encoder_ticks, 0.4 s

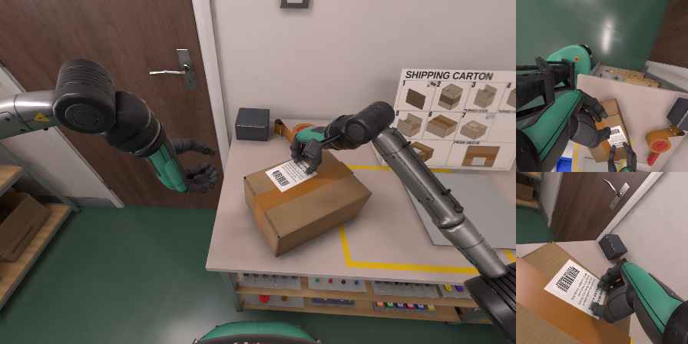R joints 31 33 -29 114 40 -79 9, 495 -120 950, 2 1 -100, 86 51 2, 31, tips 15 24 124, 21 69 125, 4 70 125, -13 70 122, -27 72 109. L joints 83 66 -76 135 -97 73 26, 407 99 1054, 60 -63 -48, 39 -30 87, 17, tips 15 -31 124, 21 -63 125, 4 -63 125, -12 -64 122, -28 -66 110. Torso joints 305. Base. Head 0 45. Camera 109 0 1359, 66 0 -75, 0 -100 0
2397,2426,1723,3340,2498,1151,2152,31,15,24,124,21,69,125,4,70,125,-13,70,122,-27,72,109,2990,2794,1184,3584,943,2875,2345,17,15,-31,124,21,-63,125,4,-63,125,-12,-64,122,-28,-66,110,305,0,0,2048,2048,2560

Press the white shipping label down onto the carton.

2398,2426,1723,3339,2499,1150,2152,30,15,25,124,21,70,125,4,70,125,-13,70,122,-27,72,109,2990,2793,1184,3583,944,2875,2344,17,15,-31,124,21,-63,125,4,-63,125,-12,-64,122,-28,-65,109,305,0,0,2048,2048,2560
